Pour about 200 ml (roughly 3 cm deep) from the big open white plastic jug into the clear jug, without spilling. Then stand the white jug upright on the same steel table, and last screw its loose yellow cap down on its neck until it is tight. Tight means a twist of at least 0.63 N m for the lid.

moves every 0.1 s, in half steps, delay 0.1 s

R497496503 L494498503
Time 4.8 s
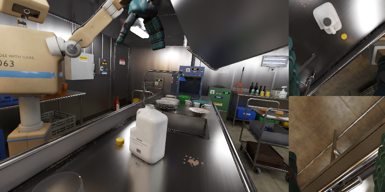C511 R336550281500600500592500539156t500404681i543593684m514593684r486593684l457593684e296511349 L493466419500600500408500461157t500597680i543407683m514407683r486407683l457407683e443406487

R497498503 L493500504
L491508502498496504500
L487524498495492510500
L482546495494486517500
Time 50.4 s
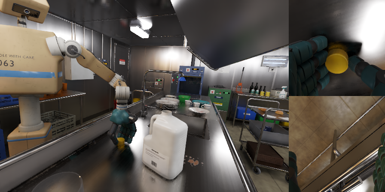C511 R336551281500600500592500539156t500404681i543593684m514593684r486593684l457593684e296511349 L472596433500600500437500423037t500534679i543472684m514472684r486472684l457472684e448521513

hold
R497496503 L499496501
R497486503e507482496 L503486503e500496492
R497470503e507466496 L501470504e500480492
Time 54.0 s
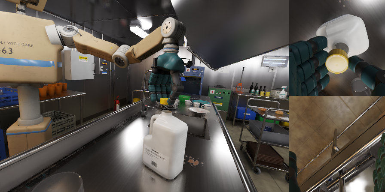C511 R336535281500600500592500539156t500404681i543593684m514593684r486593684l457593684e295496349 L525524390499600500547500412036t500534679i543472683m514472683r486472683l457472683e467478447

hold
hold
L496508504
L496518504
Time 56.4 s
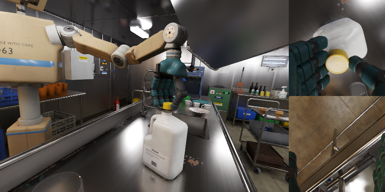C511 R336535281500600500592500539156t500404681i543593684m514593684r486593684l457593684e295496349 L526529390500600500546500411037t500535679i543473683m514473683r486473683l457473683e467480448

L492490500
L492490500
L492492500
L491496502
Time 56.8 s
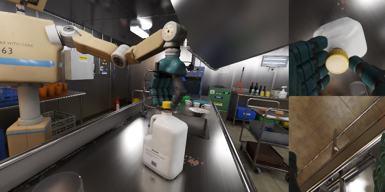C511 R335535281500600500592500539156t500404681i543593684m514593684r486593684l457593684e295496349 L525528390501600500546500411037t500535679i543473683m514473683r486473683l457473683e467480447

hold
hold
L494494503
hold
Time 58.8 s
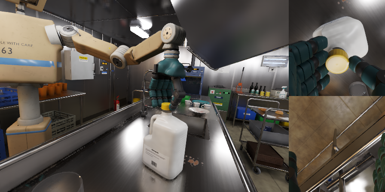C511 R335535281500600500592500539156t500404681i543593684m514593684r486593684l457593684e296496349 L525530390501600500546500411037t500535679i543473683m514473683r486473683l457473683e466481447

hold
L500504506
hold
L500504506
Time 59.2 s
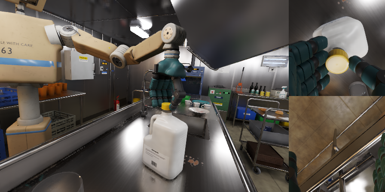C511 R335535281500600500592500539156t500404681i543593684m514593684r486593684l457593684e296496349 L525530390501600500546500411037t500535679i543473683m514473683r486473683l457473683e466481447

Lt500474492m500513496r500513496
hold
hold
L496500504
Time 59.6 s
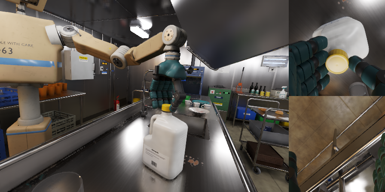C511 R336535281500600500592500539156t500404681i543593684m514593684r486593684l457593684e295496349 L525531390500600500546500411037t500535679i543473683m514473683r486473683l457473683e466481447

L496508504
L496510504
L496508504
L496504504
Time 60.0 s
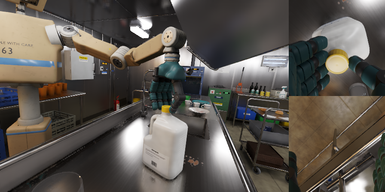C511 R336535281500600500592500539156t500404681i543593684m514593684r486593684l457593684e295496349 L525533390500600500546500411037t500535679i543473683m514473683r486473683l457473683e466483448

L496502504
hold
hold
hold
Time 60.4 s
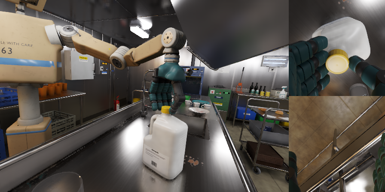C511 R335535281500600500592500539156t500404681i543593684m514593684r486593684l457593684e296496349 L525533390500600501546501411037t500535679i543473683m514473683r486473683l457473683e466482447

hold
hold
hold
L496504504499544499500
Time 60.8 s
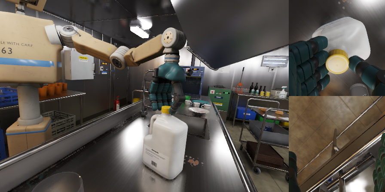C511 R336535281500600500592500539156t500404681i543593684m514593684r486593684l457593684e296496349 L525533390500600501546501411037t500535679i543473683m514473683r486473683l457473683e466482447

L496506504499588499500
L494506503499606499500
L493506504497608500500
L493506504499610501500
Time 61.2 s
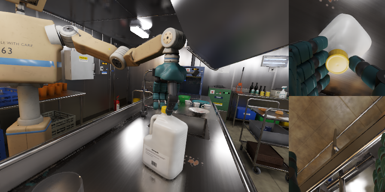C511 R336535281500600500592500539156t500404681i543593684m514593684r486593684l457593684e296496349 L525533390501600501486501401037t500535679i543473683m514473683r486473683l457473683e466483447

L491508505499608501500
L491508505499608501500
L490508507499608501500
L490510507499608501500
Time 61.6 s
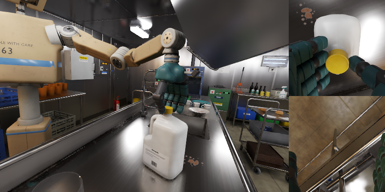C511 R336535281500600500592500539156t500404681i543593684m514593684r486593684l457593684e296496349 L526534390501600500413501451037t500535679i543473683m514473683r486473683l457473683e466483448

L488510508500606503500
L490510510501608501500
L490512510501608501500
L491512511503608503500
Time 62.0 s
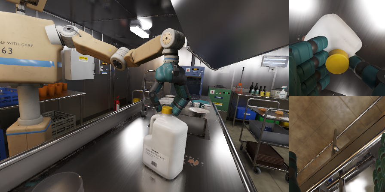C511 R336535281500600500592500539156t500404681i543593684m514593684r486593684l457593684e295496349 L526534390502600499402502519036t500535679i543473683m514473683r486473683l457473683e466484449

L491512511503608503500
L491512511503608503500
L492514512503608503500
L492514512504606502500
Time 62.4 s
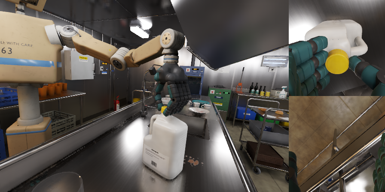C511 R335535281500600500592500539156t500404681i543593684m514593684r486593684l457593684e296496349 L526534390501600498447502585036t500535679i543473683m514473683r486473683l457473683e466483449

L492514512504606502500
L494514511504608502500
L495514513504608502500
L495516513504606502500
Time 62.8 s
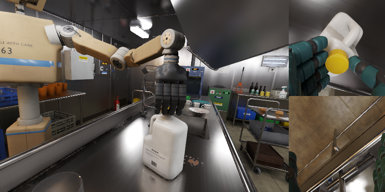C511 R335535281500600500592500539156t500404681i543593684m514593684r486593684l457593684e296496349 L526534389500600498525501597036t500535679i543473683m514473683r486473683l457473683e466483449

L497516511504598499500
L497516511504562499500m500511497r500511497
hold
L497516511503504500500
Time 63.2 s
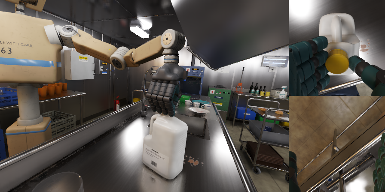C511 R335535281500600500592500539156t500404681i543593684m514593684r486593684l457593684e296496349 L525534390500600499573501569037t500535679i543473683m514473683r486473683l457473683e466483448

hold
hold
L498516510504522499500
L498516510504540499500
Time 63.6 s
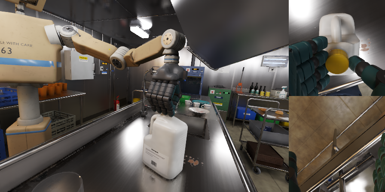C511 R335535281500600500592500539156t500404681i543593684m514593684r486593684l457593684e296496349 L525534390500600499574501568037t500535679i543473683m514473683r486473683l457473683e466483448

L497516508503544500500
L495516507501540499500
L495516507501526499500
L494516505
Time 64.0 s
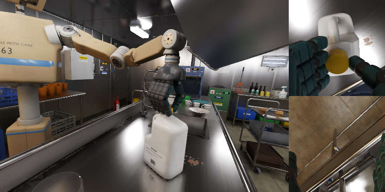C511 R335535281500600500592500539156t500404681i543593684m514593684r486593684l457593684e296496349 L526534390500600499590501544037t500535679i543473683m514473683r486473683l457473683e466483448

hold
hold
L494522505501508499500
L494526505501510499500
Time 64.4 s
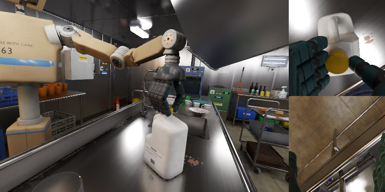C511 R335535281500600500592500539156t500404681i543593684m514593684r486593684l457593684e296496349 L526534390500600499590501544037t500535679i543473683m514473683r486473683l457473683e466482448

L494528505503516500500
L493530504503520500500
L493530504503524500500
L496528504503524500500
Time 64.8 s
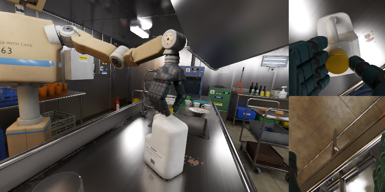C511 R335535281500600500592500539156t500404681i543593684m514593684r486593684l457593684e296495349 L526534390500600499594500535037t500535679i543473683m514473683r486473683l457473683e466482448

L496528504503518500500
L493528504
hold
hold
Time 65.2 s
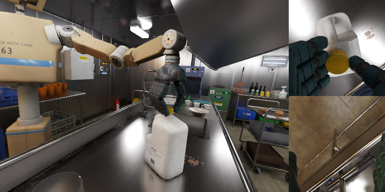C511 R335535281500600500592500539156t500404681i543593684m514593684r486593684l457593684e296495349 L526534390500600499595500530037t500535679i543473683m514473683r486473683l457473683e466482447

L491510505503504500500
L490492504503502500500t500479494i500508498m500508498r500508498l500508498
L491490505t500493498i500503499m500503499r500503499l500503499
Lt500501500i500499500m500499500r500499500l500499500
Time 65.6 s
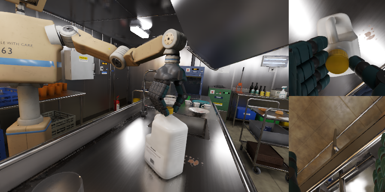C511 R336535281500600500592500539156t500404681i543593684m514593684r486593684l457593684e296496349 L526534390499600501595501531037t500535679i543473683m514472683r486473683l457473683e466482447

Li500499500m500499500r500499500l500499500
L491492505t500502500i500498500m500498500r500498500l500498500
Lt500502500i500498500m500498500r500498500l500498500
Lt500505500i500493500m500493500r500492500l500493500
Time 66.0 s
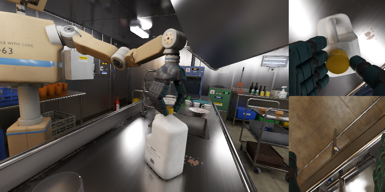C511 R335535281500600500592500539156t500404681i543593684m514593684r486593684l457593684e295496349 L526534390500600501596500530043t500539680i543470683m514470683r486470683l457470683e466483448

L494494503499500499500t500513500i500486500m500486500r500484500l500486500
Lt500520500i500482500m500482500r500481500l500482500
Lt500520500i500481500m500481500r500480500l500481500
Lt500514500i500486500m500486500l500486500
